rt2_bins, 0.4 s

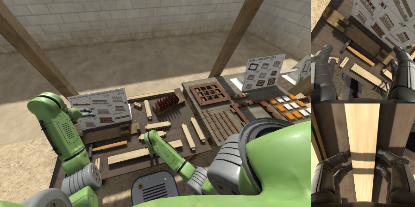R 324 -52 759, 0 0 -100, -100 1 0, 40, tips 18 -28 146, 18 28 146, -18 28 146, -18 -28 146. L 495 325 1064, 26 8 -96, 57 -82 9, 126, tips 18 74 147, 18 -74 147, -18 -74 147, -18 74 147. Base. Head -14 53. Camera 105 -18 1626, 59 -15 -80, -24 -97 0

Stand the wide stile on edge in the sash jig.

0 150 129 168 127 142 133 203 128 128 128 128 128 128 128 128 128 128 128 128 107 72 100 96 89 171 55 128 118 128 128 141 128 128 141 128 128 115 128 128 128 128 128 128
